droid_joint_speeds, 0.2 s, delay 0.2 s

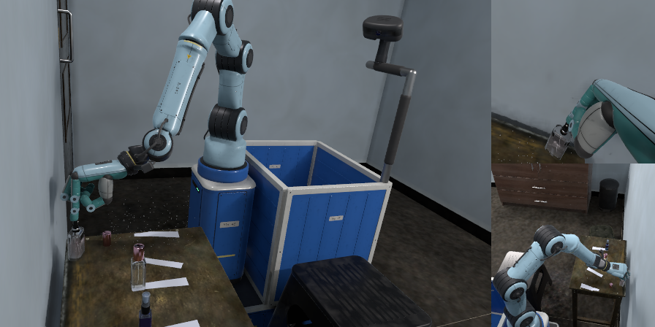R joints -49 1 49 97 -116 39 161, 773 425 113, 38 21 -90, 93 -8 37, 0, tips 25 52 95, 21 56 148, 7 52 88, -12 48 79, -26 46 71. Camera 742 1327 590, -38 -86 -34, -92 36 12

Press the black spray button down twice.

[0.00, -0.03, -0.02, 0.01, 0.03, 0.00, -0.02, 1.00, 0.000, 0.000, 0.000, 0.001, 0.008, -0.002, 0.000, 0.000, 0.000, 0.000, 0.000, 0.000, 0.000, 0.000, 0.000]
